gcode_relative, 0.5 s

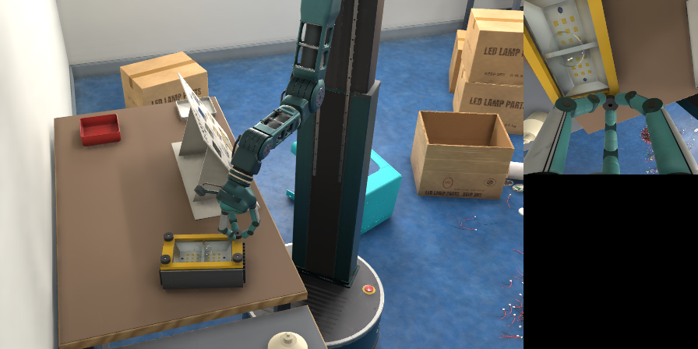R 493 -53 100, -1 -1 -100, -96 27 1, 18, tips 0 -17 152, 14 8 152, -16 9 152. Base. Camera 1525 489 1117, -74 -34 -58, -42 91 0

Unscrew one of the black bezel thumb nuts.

G91 G1 X0.0 Y-0.3 Z-6.3 A0.0 B0.0 C0.0 S3.1
